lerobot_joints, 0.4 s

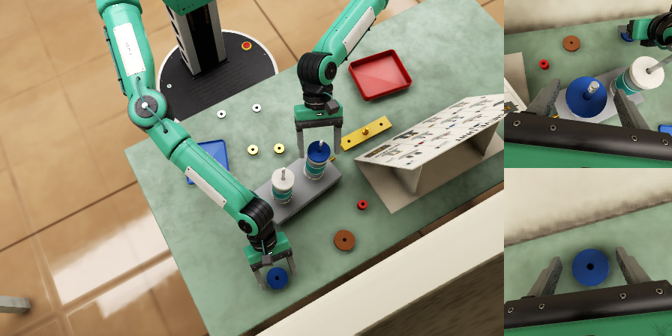R joints 78 16 -84 33 -123 45 -144, 951 -267 36, 67 -9 -74, -13 -99 0, 78. L joints 93 20 -90 86 -119 60 -130, 751 -23 194, 61 -28 -74, -42 -91 0, 78. Torso joints 508. Base. Camera 1042 -342 1155, -33 15 -93, 51 86 -5
{"right_j1.pos": 78.1, "right_j2.pos": 15.8, "right_j3.pos": -83.9, "right_j4.pos": 33.3, "right_j5.pos": -122.6, "right_j6.pos": 44.9, "right_j7.pos": -143.5, "right_grip.pos": 71, "left_j1.pos": 92.7, "left_j2.pos": 19.9, "left_j3.pos": -90.3, "left_j4.pos": 86.3, "left_j5.pos": -118.7, "left_j6.pos": 60.2, "left_j7.pos": -130.4, "left_grip.pos": 71, "t1.pos": 507.8, "forward.pos": 0.0, "left.pos": 0.0, "turn_left.pos": 0.0}

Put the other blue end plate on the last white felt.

{"right_j1.pos": 77.7, "right_j2.pos": 16.2, "right_j3.pos": -84.1, "right_j4.pos": 34.2, "right_j5.pos": -123.1, "right_j6.pos": 44.7, "right_j7.pos": -142.7, "right_grip.pos": 71, "left_j1.pos": 94.1, "left_j2.pos": 21.5, "left_j3.pos": -89.7, "left_j4.pos": 89.4, "left_j5.pos": -117.9, "left_j6.pos": 62.0, "left_j7.pos": -129.4, "left_grip.pos": 71, "t1.pos": 507.8, "forward.pos": 0.1, "left.pos": 0.0, "turn_left.pos": 0.0}
